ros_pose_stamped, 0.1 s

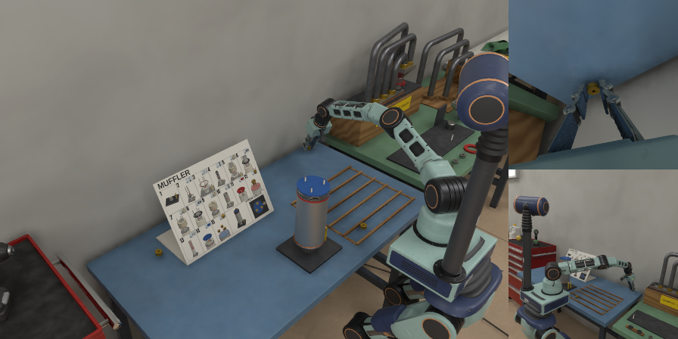R 790 -269 27, 41 -15 -90, 34 94 0, 24. Base. Camera -362 1169 1144, 60 -56 -57, -69 -73 0
pose: {position: {x: 0.7905, y: -0.2691, z: 0.0268}, orientation: {x: 0.169, y: 0.960, z: -0.039, w: 0.218}}
gripper: {position: 0.0238}
base: {forward: 0.0000, left: 0.0000, turn_left: 0.000}

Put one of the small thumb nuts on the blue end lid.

pose: {position: {x: 0.7887, y: -0.2678, z: 0.0348}, orientation: {x: 0.169, y: 0.960, z: -0.039, w: 0.218}}
gripper: {position: 0.0130}
base: {forward: -0.0001, left: 0.0000, turn_left: 0.000}
